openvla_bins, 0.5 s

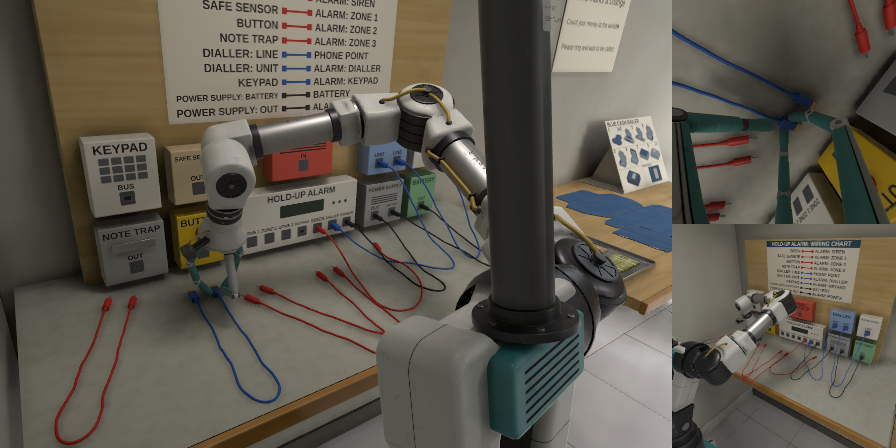R -234 134 906, -22 74 63, -46 -65 61, 19, tips 0 -19 167, 13 7 200, -13 7 201. Base. Camera 495, 5 -92 -39

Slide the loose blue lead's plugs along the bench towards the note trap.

128 128 128 128 128 128 2 128 128 128 121 128 126 135 127 126 128 128 128
